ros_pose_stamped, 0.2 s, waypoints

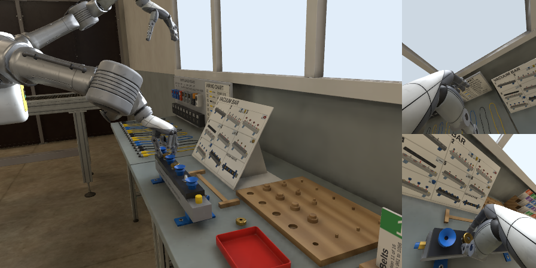R 521 -309 93, 0 0 -100, 76 -65 0, 12, tips 15 30 134, 17 69 136, 7 48 68, -11 46 60. L 674 -30 506, 0 0 -100, -100 0 0, 104, tips 9 10 133, 25 -112 135, 6 -113 135, -11 -113 131. Camera 86 -1242 415, 51 82 -24, 84 -54 -5
right_pose: {position: {x: 0.5212, y: -0.3094, z: 0.0926}, orientation: {x: -0.908, y: -0.419, z: -0.001, w: 0.002}}
right_gripper: {position: 0.0120}
right_thumb: {thumb_x: 0.0152, thumb_y: 0.0305, thumb_z: 0.1342}
right_index: {index_x: 0.0168, index_y: 0.0690, index_z: 0.1355}
right_middle: {middle_x: 0.0074, middle_y: 0.0483, middle_z: 0.0679}
right_ring: {ring_x: -0.0108, ring_y: 0.0462, ring_z: 0.0603}
left_pose: {position: {x: 0.6741, y: -0.0301, z: 0.5060}, orientation: {x: -0.707, y: 0.707, z: 0.002, w: 0.000}}
left_gripper: {position: 0.1037}
left_thumb: {thumb_x: 0.0088, thumb_y: 0.0099, thumb_z: 0.1331}
left_index: {index_x: 0.0249, index_y: -0.1125, index_z: 0.1348}
left_middle: {middle_x: 0.0065, middle_y: -0.1126, middle_z: 0.1353}
left_ring: {ring_x: -0.0114, ring_y: -0.1132, ring_z: 0.1313}

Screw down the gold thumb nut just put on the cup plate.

right_pose: {position: {x: 0.5204, y: -0.3082, z: 0.0921}, orientation: {x: -0.957, y: -0.291, z: 0.003, w: -0.002}}
right_gripper: {position: 0.0000}
right_thumb: {thumb_x: 0.0151, thumb_y: 0.0401, thumb_z: 0.1320}
right_index: {index_x: 0.0184, index_y: 0.0568, index_z: 0.1321}
right_middle: {middle_x: 0.0073, middle_y: 0.0478, middle_z: 0.0683}
right_ring: {ring_x: -0.0108, ring_y: 0.0457, ring_z: 0.0604}
left_pose: {position: {x: 0.6741, y: -0.0294, z: 0.5056}, orientation: {x: -0.707, y: 0.707, z: 0.001, w: 0.000}}
